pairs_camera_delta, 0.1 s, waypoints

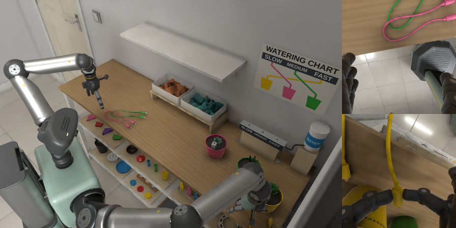R 327 400 1115, 7 59 80, -98 -11 17, 11, tips 0 -17 128, 23 81 144, 0 11 130, -23 86 142. L -418 -84 1496, 3 74 68, 53 56 -63, 126, tips 0 76 145, 23 -74 147, 0 -74 147, -23 -74 147. Base. Camera 1107, -3 -74 -68

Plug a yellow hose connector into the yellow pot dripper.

R: position x=-12 y=-13 z=+0 rotation rx=+0.1 ry=+0.0 rz=+0.0 grip=-11 thumb thumb_x=+0 thumb_y=+4 thumb_z=-1 index index_x=+0 index_y=-1 index_z=+0 middle middle_x=+0 middle_y=-4 middle_z=-2 ring ring_x=+0 ring_y=+4 ring_z=-3 | L: position x=+0 y=+0 z=+0 rotation rx=+0.0 ry=+0.0 rz=+0.0 | base forward=+0 left=+0 turn_left=+0.0
